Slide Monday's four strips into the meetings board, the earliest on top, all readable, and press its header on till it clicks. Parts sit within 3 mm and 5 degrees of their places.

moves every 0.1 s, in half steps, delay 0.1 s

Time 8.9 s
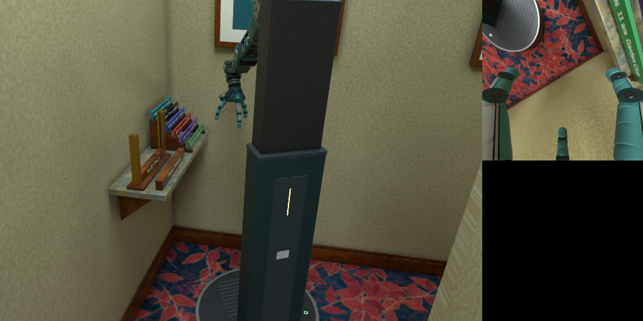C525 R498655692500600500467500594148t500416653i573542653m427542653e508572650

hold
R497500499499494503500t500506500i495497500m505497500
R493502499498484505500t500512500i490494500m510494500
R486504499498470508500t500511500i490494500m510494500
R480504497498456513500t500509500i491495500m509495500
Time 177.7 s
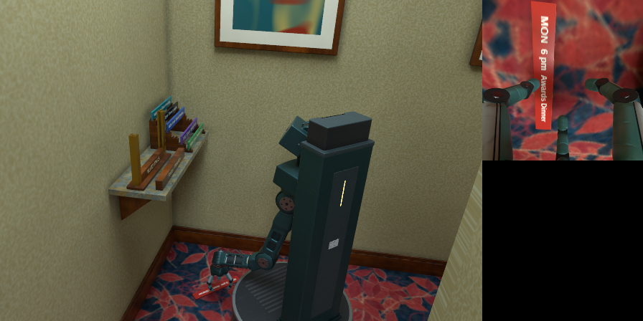C525 R489871646506600502523501403084t500450652i543525653m457525653e545786601

R499514502492462502500
R499512502493464504500
R499512502493468504500
R499514502495472503500
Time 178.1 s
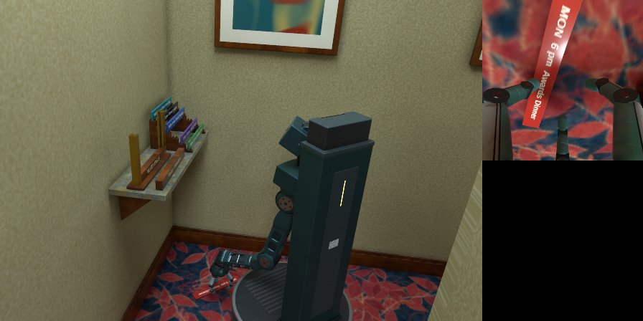C525 R489873646504600498547496412084t500450652i543525653m457525653e547787602

R498518501497480503500
R500522500498490501500
R500516500
hold
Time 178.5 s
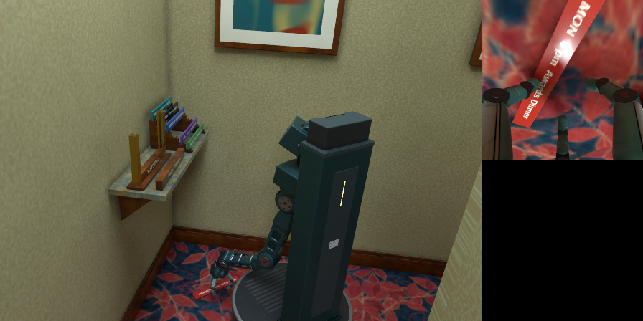C525 R489877646503600496557495418084t500450652i543525653m457525653e545786604

hold
hold
R508506506
R514514513
R513516511
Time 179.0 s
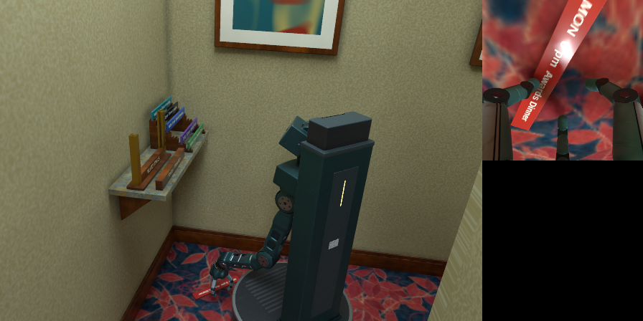C525 R490878647503600496557495418084t500450652i543525653m457525653e545786604

R505512505501500502500
R504514499
R506518498
R504520499t500497501
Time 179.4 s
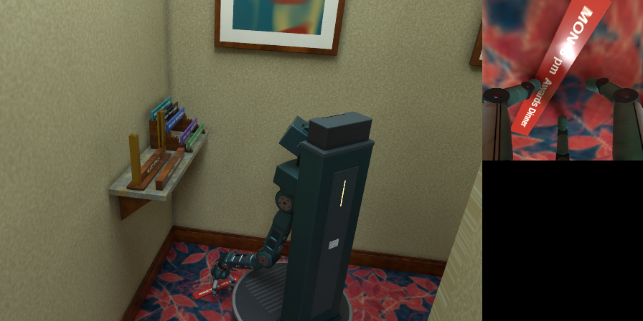C525 R490880649501600497557497418082t500453651i543525653m457525653e545786604

R504522499t500495502
R504522499495500495500t500493502
R506522498t500490503
Rt500488503
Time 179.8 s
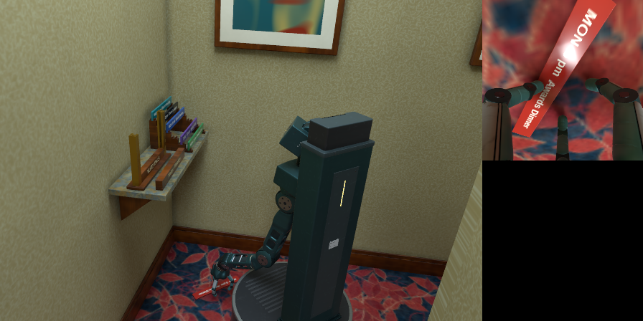C525 R489880650500600499557499418078t500458651i543525653m457525653e544786605

Rt500485503
Rt500482503
Rt500481503
Rt500479503
Rt500477503
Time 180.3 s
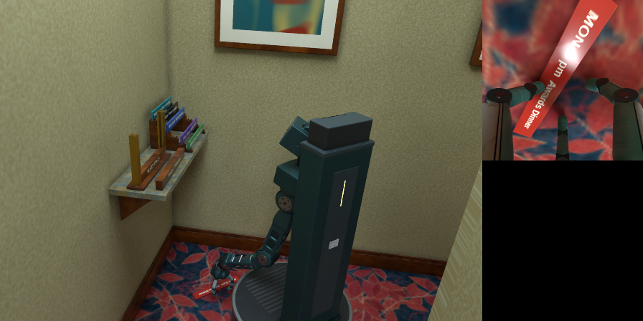C525 R489880650500600499558500418078t500458651i543525653m457525653e545786605

Rt500476502
Rt500478503i498499500m502499500
R505520497t500477502
R505518497t500489503i497498500m503498500
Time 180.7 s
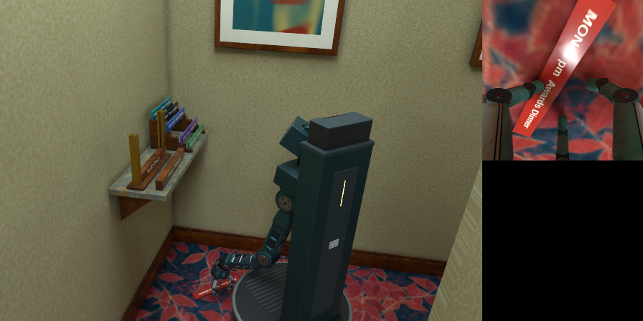C525 R489880650500600499558500418078t500457651i543525653m457525653e545786605

R504518499t500499501i496498500m504498500
R502516499t500509499i488493498m512493498
R502516499t500520495i474485492m526485492
R504516499t500522494i473484490m527484490
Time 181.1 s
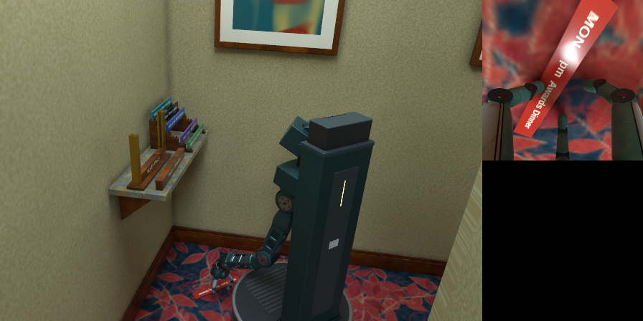C525 R489880651500600499558499418063t500460651i535520652m466520652e543786606

Rt500520494i478487491m522487491
R503510497t500488505i514508506m486508506
R498506501t500478509
Rt500473509
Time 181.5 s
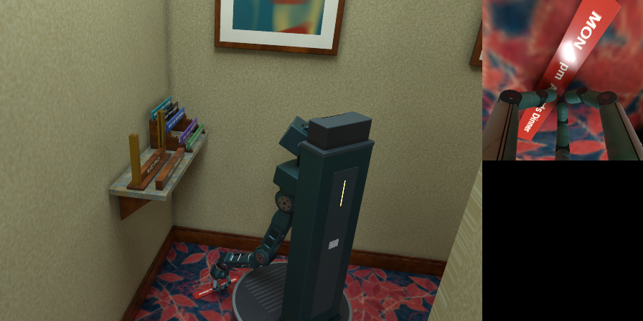C525 R489881651502600497557496418028t500479646i520511648m480511648e542785607

R500508500t500472508
Rt500471507
Rt500471506
Rt500471505
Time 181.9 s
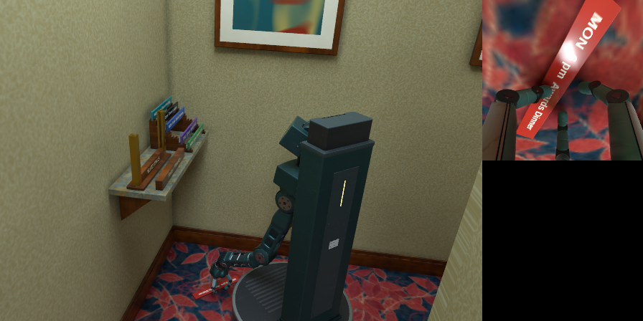C525 R488880651501600497557497418055t500469650i533519653m467519653e542785607

Rt500472504
Rt500473504
R503518497
R501518504497500497500t500484502
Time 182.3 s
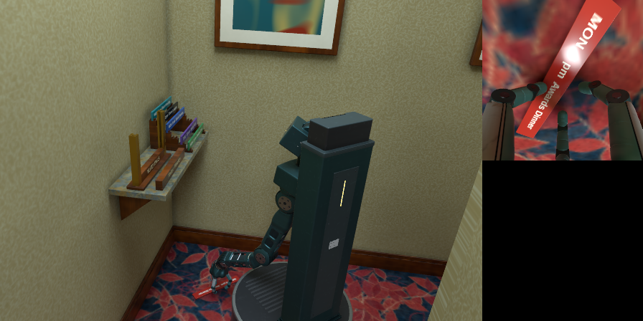C525 R488881651502600498557497418070t500447655i533519653m467519653e542785607

R495510512t500506500
R492510517500500500500t500509500
R490510517500500500500t500509499
R491510513t500507499
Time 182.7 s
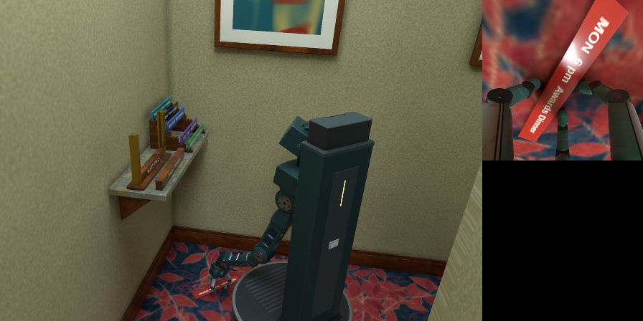C525 R486881654500600499558500418065t500454654i533519653m467519653e539784610

R493506512t500504499
Rt500504499i495497499m505497499
Rt500507498i489494497m510494497
Rt500504499i491495498m509495498
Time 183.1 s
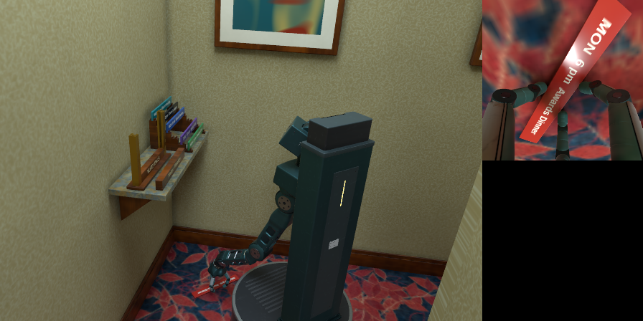C525 R485882656501600499558499418059t500463652i533519652m468519652e536782612

Rt500499500i499499500m501499500
hold
hold
R501494502i501500500m499500500
R502486499t500499501i502501501m498501501
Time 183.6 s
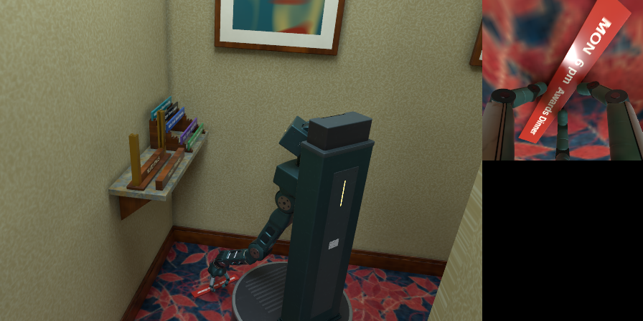C525 R485882656501600499558498418056t500461652i530518652m470517652e536783612

R510484489498500499500t500495501i507504501m493504501
R517488477t500492500i510506500m490506500
R516494475498500499500t500492500i509505500m491505500
R510496483
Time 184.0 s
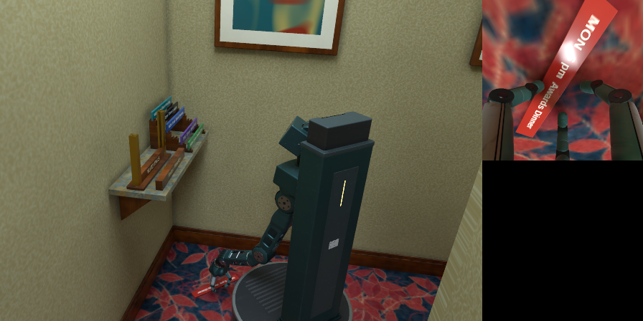C525 R488879653502600497558497418074t500454652i539522652m461522652e542785607

R504498491
hold
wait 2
R498502499
R496504499
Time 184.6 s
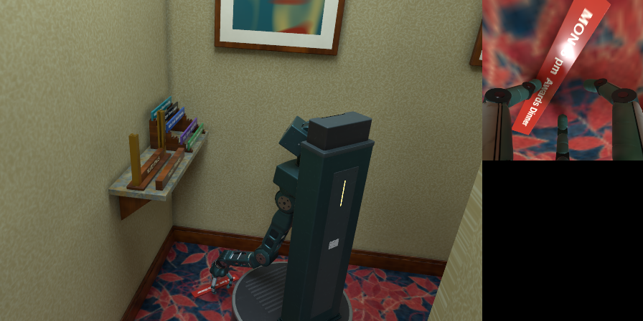C525 R488879652502600497557497418078t500452652i541524652m459524653e543785607

R496506499
R498508499
R499508498
R501508498
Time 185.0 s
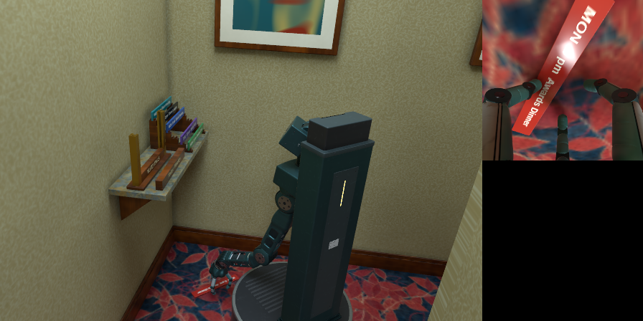C525 R487880652501600498558497418078t500453652i541524652m459524653e542785607

R501508498
hold
hold
R502510499
